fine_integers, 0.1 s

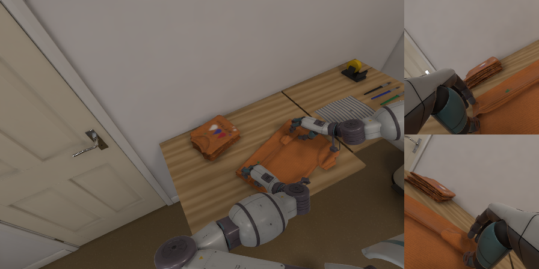R 714 -66 849, 40 20 -89, 80 40 45, 31, tips 22 32 153, 30 84 155, 6 84 154. L 564 250 847, 39 20 -90, -80 -41 -44, 31, tips 21 -32 153, 29 -83 155, 6 -84 155. Base. Camera 168 459 1734, 64 -6 -77, -28 -95 -16
71449,-6648,84935,14889,24227,5714,3124,2151,3232,15296,2975,8408,15480,570,8385,15448,56367,24955,84739,-23290,14250,-3329,3092,2122,-3216,15341,2944,-8323,15490,590,-8373,15471,0,0,0

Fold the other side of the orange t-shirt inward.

70293,-7107,85697,15053,24512,5156,4233,2154,2662,15295,2975,9008,15480,570,8985,15448,55363,24519,85609,-23537,14546,-3089,3714,2121,-2915,15342,2943,-8710,15490,590,-8659,15470,-11,1,3
